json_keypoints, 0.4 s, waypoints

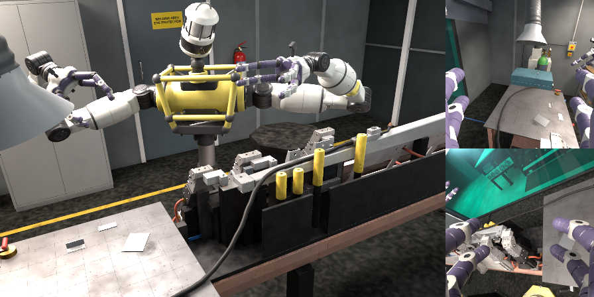R 703 -301 553, 34 81 -48, 55 -59 -60, 133, tips 29 -84 235, 29 74 235, -29 74 235, -29 -74 235. L 641 364 631, 72 -69 -7, -69 -72 4, 202, tips 29 117 235, 29 -117 234, -29 -117 234, -29 117 234. Camera 1992 412 938, -91 -14 -40, -13 99 -5
{"right": {"points": [661.2, -398.2, 610.2, 660.5, -256.5, 598.4, 744.6, -346.0, 507.5], "thumb": [29.5, -84.1, 234.7], "index": [29.5, 74.3, 234.6], "middle": [-29.5, 74.3, 234.6], "ring": [-29.5, -74.3, 234.6]}, "left": {"points": [555.2, 447.0, 639.2, 564.2, 283.9, 635.1, 718.0, 443.4, 626.2], "thumb": [29.5, 116.9, 234.5], "index": [29.5, -116.9, 234.5], "middle": [-29.5, -116.9, 234.5], "ring": [-29.5, 116.9, 234.5]}}

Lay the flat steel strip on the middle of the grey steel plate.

{"right": {"points": [678.9, -344.4, 570.1, 699.5, -216.9, 533.9, 736.6, -301.1, 457.0], "thumb": [29.5, -68.3, 234.7], "index": [29.5, 54.7, 234.6], "middle": [-29.5, 54.7, 234.6], "ring": [-29.5, -54.8, 234.6]}, "left": {"points": [555.2, 446.7, 639.8, 564.2, 283.6, 635.9, 718.1, 443.0, 627.0]}}
